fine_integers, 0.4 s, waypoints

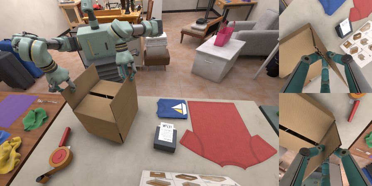R 566 -162 1143, -15 9 -98, -54 -84 0, 1, tips 0 -9 147, 4 5 146, -8 6 144. L 579 140 1142, 33 4 -94, 49 85 20, 1, tips 0 11 147, 6 -5 146, -6 -5 146. Base. Camera 1108 90 1561, -69 13 -71, 25 96 -7
56554,-16175,114333,-29573,8721,2627,140,0,-921,14657,401,536,14560,-835,586,14406,57937,13983,114186,7626,27222,1772,99,0,1089,14681,571,-451,14566,-569,-460,14575,0,0,0

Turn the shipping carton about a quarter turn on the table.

56480,-13328,114376,-29569,8714,2636,0,0,176,14069,-483,-307,13866,-164,141,14009,57884,16812,114288,7626,27224,1803,0,0,-11,14122,-530,299,13852,427,293,13888,3,3,5
